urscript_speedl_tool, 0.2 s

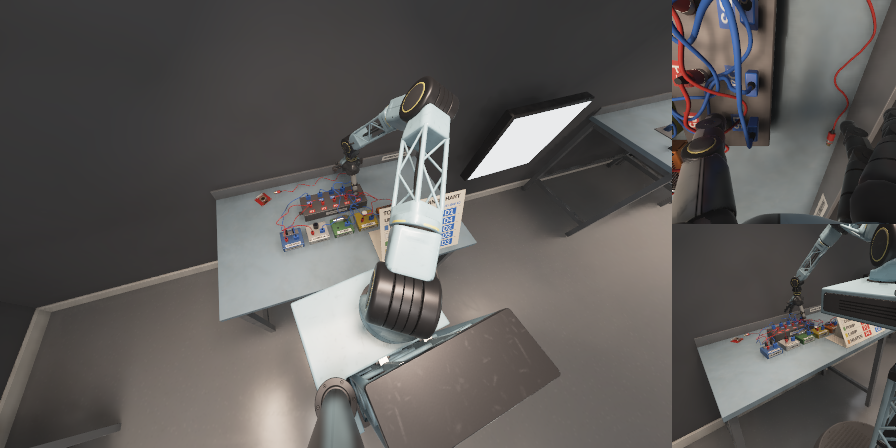R 76 952 892, 0 99 10, -33 -10 94, 152, tips 0 -93 176, 30 125 157, 0 90 178, -30 125 157. Camera 1893, 0 85 53, 100 0 0

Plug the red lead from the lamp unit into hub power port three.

speedl(in_tool([-0.013, -0.024, -0.002, 0.00, 0.00, 0.00]), a=5)
rq_move(0)
set_thumb([0.000, 0.000, 0.000])
set_index([0.000, 0.000, 0.000])
set_middle([0.000, 0.000, 0.000])
set_ring([0.000, 0.000, 0.000])
